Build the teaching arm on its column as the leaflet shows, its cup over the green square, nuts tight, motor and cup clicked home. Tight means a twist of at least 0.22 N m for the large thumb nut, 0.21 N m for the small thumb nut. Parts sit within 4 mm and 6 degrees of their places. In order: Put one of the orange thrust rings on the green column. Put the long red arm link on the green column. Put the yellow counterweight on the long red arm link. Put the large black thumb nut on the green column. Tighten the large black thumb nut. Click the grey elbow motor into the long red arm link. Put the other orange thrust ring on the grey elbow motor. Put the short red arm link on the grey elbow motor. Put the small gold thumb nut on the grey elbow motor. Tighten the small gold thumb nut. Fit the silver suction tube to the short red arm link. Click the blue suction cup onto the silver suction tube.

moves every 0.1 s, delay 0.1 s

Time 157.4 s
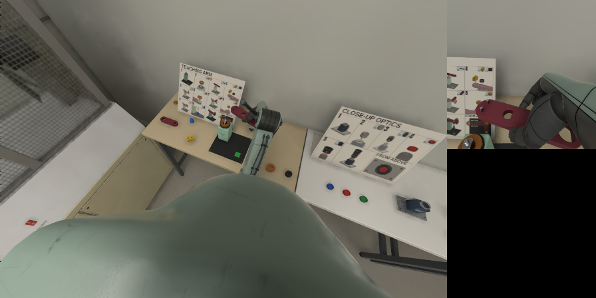C560 R530642380459584534564500577026t520525648i520586650m508555576r486551567e516658278 E516560

R466496506500485501500
R464501506500487501500
R464508506500488501500
R474514504500491501500
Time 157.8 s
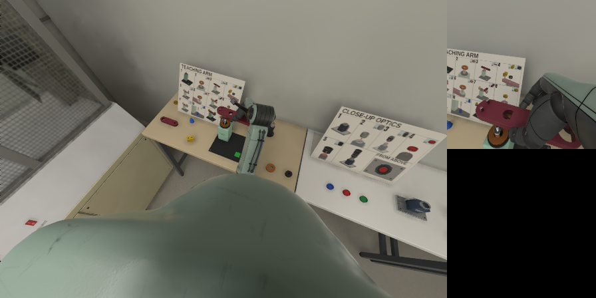C560 R514641382452584524545500589026t520525648i520586650m508555576r486551567e514657282 E516560

R488517502500496500500
R497511500
hold
hold
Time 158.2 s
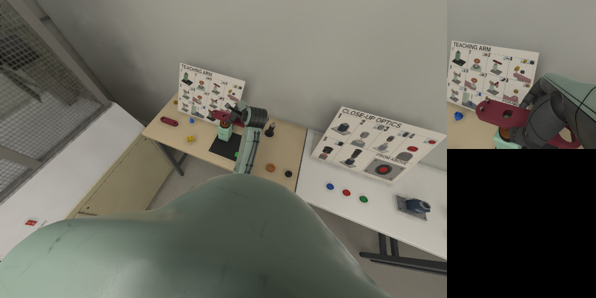C560 R509647383451584521540500592026t520525648i520586650m508555576r486551567e512658279 E516560

R500500500
hold
R501502500
R501503501
R501504501
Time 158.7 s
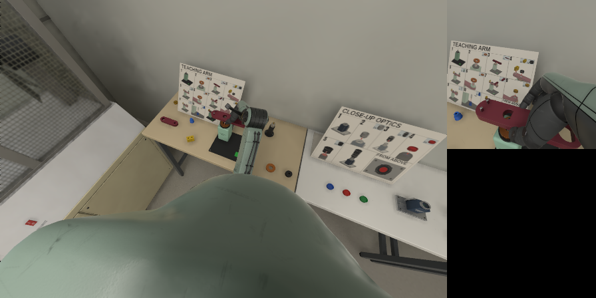C560 R509648383451584521540500592026t520525648i520586650m508555576r486551567e512658279 E516560

R500505500
R500505500500500501500
R500504500
R501504499500500500500
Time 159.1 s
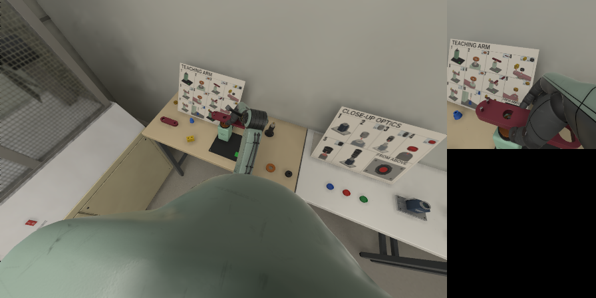C560 R509650383450584521540501592026t520525648i520586650m508555576r486551567e512658277 E516560

R501505499
R500505500
R500504500
R500504500
